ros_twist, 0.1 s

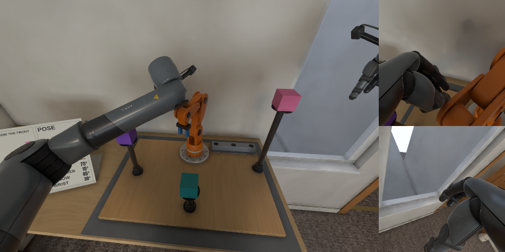R 598 -523 423, 7 4 -100, 58 -81 0, 80, tips 16 -2 124, 28 94 125, 6 95 125, -13 40 67. L 688 72 311, 22 -28 -94, -78 -62 0, 3, tips 17 -37 123, 24 -57 124, 6 -57 124, -13 -40 67. Base. Head 1 36. Camera 138 2 620, 81 1 -59, 1 -100 0

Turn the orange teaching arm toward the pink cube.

right_twist: {linear: {x: 0.000, y: 0.000, z: 0.000}, angular: {x: 0.00, y: 0.00, z: 0.00}}
right_gripper: {position: 0.080}
right_thumb: {thumb_x: 0.000, thumb_y: 0.000, thumb_z: 0.000}
right_index: {index_x: 0.000, index_y: 0.000, index_z: 0.000}
right_middle: {middle_x: 0.000, middle_y: 0.000, middle_z: 0.000}
right_ring: {ring_x: 0.000, ring_y: 0.000, ring_z: 0.000}
left_twist: {linear: {x: -0.093, y: -0.103, z: 0.000}, angular: {x: -0.32, y: -0.24, z: 0.25}}
left_gripper: {position: 0.007}
left_thumb: {thumb_x: 0.000, thumb_y: 0.000, thumb_z: 0.000}
left_index: {index_x: 0.000, index_y: 0.000, index_z: 0.000}
left_middle: {middle_x: 0.000, middle_y: 0.000, middle_z: 0.000}
left_ring: {ring_x: 0.000, ring_y: 0.000, ring_z: 0.000}
cmd_vel: {linear: {x: 0.000, y: 0.000}, angular: {z: 0.00}}
head: {pan: 0.00, tilt: 0.00}
